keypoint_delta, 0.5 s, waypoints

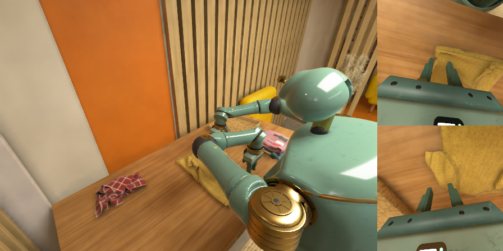R 136 651 896, -10 99 10, -75 -1 -66, 38. L 275 657 655, 0 100 0, -75 0 -66, 32. Base. Camera 1477, -3 50 87, 100 6 0

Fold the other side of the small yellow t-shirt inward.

R494548495 L501543499 B500500500
